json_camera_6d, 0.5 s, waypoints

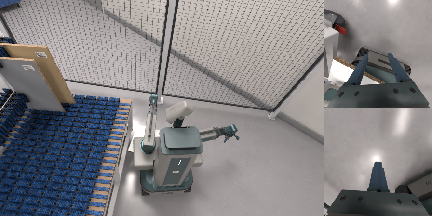R 638 337 2119, -8 60 80, -64 59 -50, 0. L -107 88 2196, -13 83 55, 82 -22 53, 60. Camera 2076, 10 -61 -79
{"right": {"position": [0.638, 0.337, 2.119], "rotation": [0.767, 0.545, -0.338, -0.637, 0.586, -0.501], "gripper": 0.000}, "left": {"position": [-0.107, 0.088, 2.196], "rotation": [-0.554, -0.521, 0.650, 0.822, -0.219, 0.525], "gripper": 0.060}}

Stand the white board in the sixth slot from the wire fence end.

{"right": {"position": [0.638, 0.337, 2.119], "rotation": [0.767, 0.545, -0.338, -0.637, 0.586, -0.501], "gripper": 0.000}, "left": {"position": [-0.234, 0.097, 2.170], "rotation": [-0.688, -0.418, 0.593, 0.724, -0.348, 0.595], "gripper": 0.060}}
